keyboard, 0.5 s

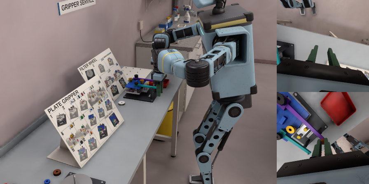R 128 690 1667, 0 100 0, 77 0 64, 10. L 107 655 1319, 0 100 0, -33 0 -94, 33. Base. Camera 828, -1 44 90, 100 1 0

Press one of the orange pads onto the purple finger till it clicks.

R> d2 f7 s3 x10
